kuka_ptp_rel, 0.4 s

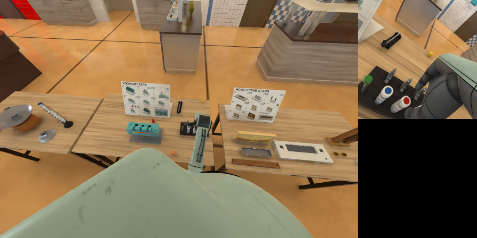R joints -40 7 109 2 -79 -4, 470 362 132, -1 0 -100, 72 69 -1, 26, tips 20 25 149, 20 87 150, 8 52 90, -13 48 80. Torso joints 733. Base. Head 53 55. Camera 73 58 902, 34 46 -82, 80 -60 0

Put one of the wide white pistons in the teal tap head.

PTP_REL {A1 -0.22, A2 -0.66, A3 -1.76, A4 0.33, A5 2.82, A6 -0.45}
GRIP(25.8)
